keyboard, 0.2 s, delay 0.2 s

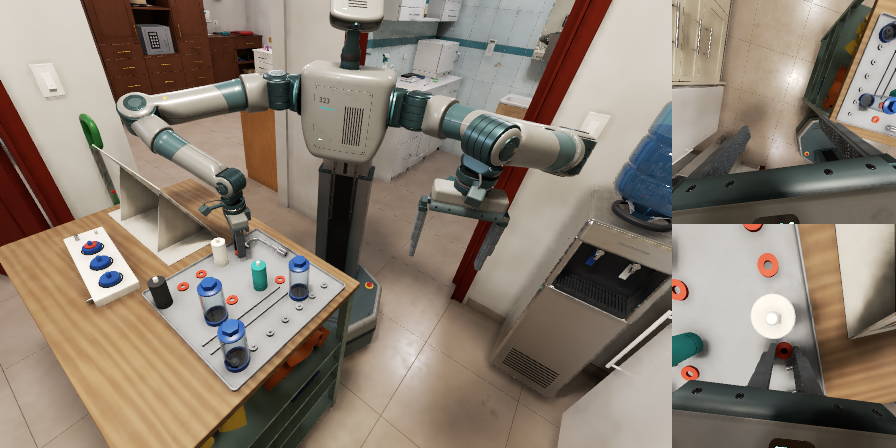R -269 710 774, 0 100 0, -51 0 86, 30. L 268 429 489, 0 100 0, -97 0 24, 128. Base. Camera 727, 5 60 80, 100 -8 0

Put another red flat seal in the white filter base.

R> r19 x6
